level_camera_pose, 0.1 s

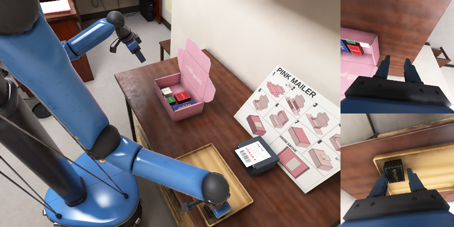R 176 728 217, 22 97 11, -46 0 89, 54. L -131 606 896, 38 90 18, -43 0 91, 40. Base. Camera 764, 2 76 65, 100 -3 0
R544682304522597511454500589054 L467651474538590518457500591040 B500500500

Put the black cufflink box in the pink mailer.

R544683305522597511454500589054 L467651474538591518457500590040
